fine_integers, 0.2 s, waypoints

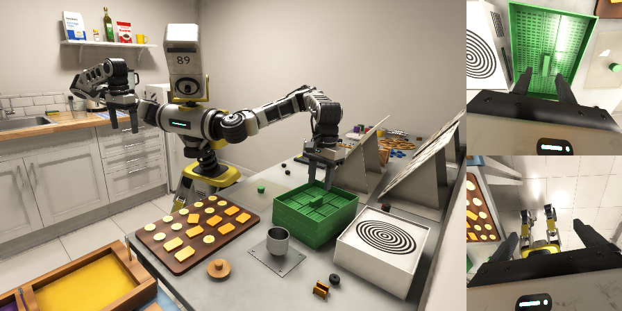R 281 -111 261, 0 0 -100, 0 -100 0, 110. L 101 562 149, 0 1 -100, -40 -92 0, 47. Base. Camera 809 716 486, -78 -52 -35, -55 83 0
28098,-11122,26139,-31408,5,3,11000,10142,56227,14902,-30694,6433,43,4674,0,0,0

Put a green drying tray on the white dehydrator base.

28096,-11086,26155,-31411,5,0,11000,9932,56037,14202,-30924,5223,47,4374,-1,-3,3
